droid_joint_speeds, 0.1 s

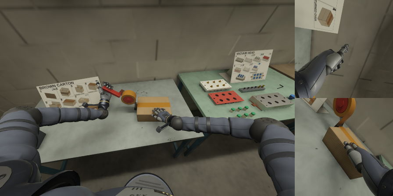R joints 68 29 -110 99 15 -41 76, 507 -21 858, 10 7 -99, 82 56 12, 30, tips 56 104 74, 27 143 96, 4 154 101, -17 145 97, -40 123 85. L joints 61 55 -106 87 -63 -76 -76, 622 359 1105, 62 -31 72, -72 -60 35, 0, tips 68 -93 80, 22 -51 78, 5 -43 72, -11 -40 69, -29 -44 71. Torso joints 801. Base. Head 9 47. Camera 126 13 1512, 67 11 -73, 16 -99 0

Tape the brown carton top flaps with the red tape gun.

[0.00, 0.00, 0.00, 0.00, 0.00, -0.01, 0.00, 0.85, 0.000, 0.000, 0.000, 0.000, 0.000, 0.000, 0.000, 0.000, 0.000, 0.000, 0.000, 0.000, 0.000, 0.000, 0.000, -0.08, -0.08, 0.00, -0.13, -0.03, -0.04, 0.07, 1.00, 0.000, 0.000, 0.000, 0.000, 0.000, 0.000, 0.000, 0.000, 0.000, 0.000, 0.000, 0.000, 0.000, 0.000, 0.000, 0.001, 0.000, 0.000, 0.00, 0.00, 0.00]
